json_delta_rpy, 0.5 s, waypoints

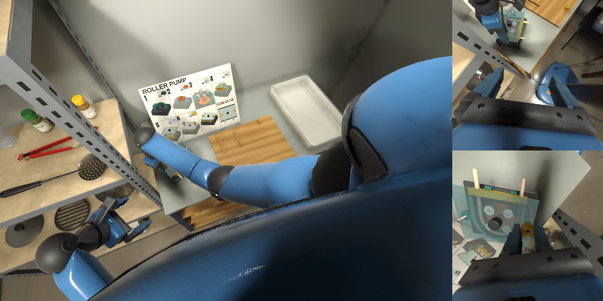R 530 31 98, -1 0 -100, -61 80 0, 27. L 335 155 256, 32 -48 -82, -92 -36 -15, 94. Camera 86 -32 912, 41 -22 -88, -48 -88 0

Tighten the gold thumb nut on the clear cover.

{"right": {"position": {"x": 1.6, "y": 1.2, "z": -0.3}, "rotation": {"roll": 0.2, "pitch": -0.3, "yaw": -49.3}, "grip": 0.44}, "left": {"position": {"x": 0.6, "y": 0.6, "z": -0.3}}}
